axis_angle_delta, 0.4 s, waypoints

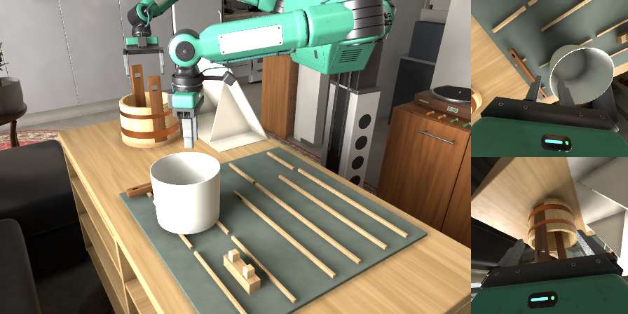R 699 -159 195, 11 51 -85, -98 20 0, 110. L 720 429 176, 1 2 -100, 50 86 3, 34. Base. Camera 954 1207 541, -36 -81 -45, -91 41 0

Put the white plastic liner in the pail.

right position: 0.0 0.0 0.0
left position: 0.1 0.4 -2.8; rotation: 0.06 0.24 0.97 0.1
base: 0.0 0.0 0.0
